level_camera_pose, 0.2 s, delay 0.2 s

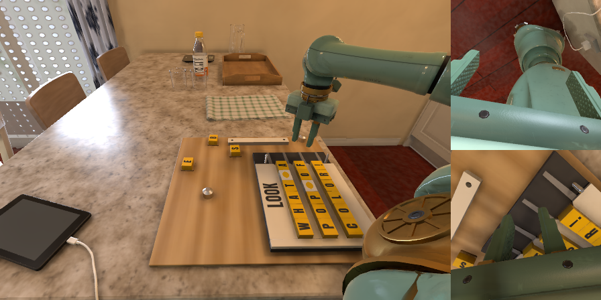R 210 328 501, -1 100 -1, 77 0 -64, 31. L -294 89 -60, 0 100 0, 71 0 71, 110. Base. Head -45 36. Camera 404, 0 59 81, 100 0 0
R553582375499600499577500436031 L426522235500600500571500571110 B500500500 E500500

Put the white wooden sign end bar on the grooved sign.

R546585392499600500515500401031
